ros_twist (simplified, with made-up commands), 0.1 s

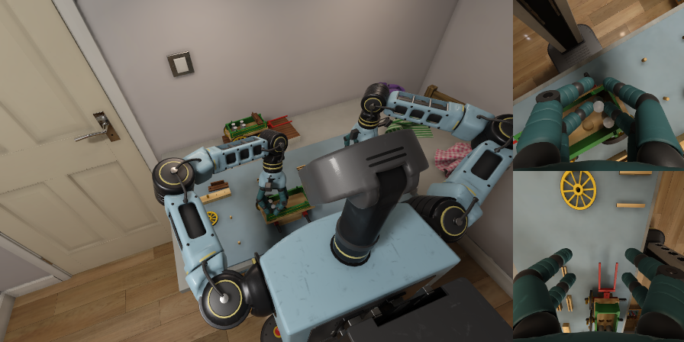R 402 -301 985, 0 0 -100, -100 -3 0, 64, tips 19 -40 131, 19 41 131, -19 40 131, -19 -40 131. L 346 42 932, -39 19 -90, 50 87 -3, 10, tips 19 13 131, 19 -13 131, -19 -13 131, -19 14 131. Base. Camera -100 190 1629, 66 -16 -74, -33 -94 -8

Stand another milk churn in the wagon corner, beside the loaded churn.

right_twist: {linear: {x: 0.000, y: 0.000, z: 0.000}, angular: {x: 0.00, y: 0.00, z: 0.00}}
right_gripper: {position: 0.064}
right_thumb: {thumb_x: 0.000, thumb_y: 0.000, thumb_z: 0.000}
right_index: {index_x: 0.000, index_y: 0.000, index_z: 0.000}
right_middle: {middle_x: 0.000, middle_y: 0.000, middle_z: 0.000}
right_ring: {ring_x: 0.000, ring_y: 0.000, ring_z: 0.000}
left_twist: {linear: {x: 0.000, y: 0.000, z: 0.022}, angular: {x: 0.00, y: 0.00, z: 0.00}}
left_gripper: {position: 0.010}
left_thumb: {thumb_x: 0.000, thumb_y: 0.000, thumb_z: 0.000}
left_index: {index_x: 0.000, index_y: 0.000, index_z: 0.000}
left_middle: {middle_x: 0.000, middle_y: 0.000, middle_z: 0.000}
left_ring: {ring_x: 0.000, ring_y: -0.002, ring_z: -0.010}
cmd_vel: {linear: {x: 0.000, y: 0.000}, angular: {z: 0.00}}
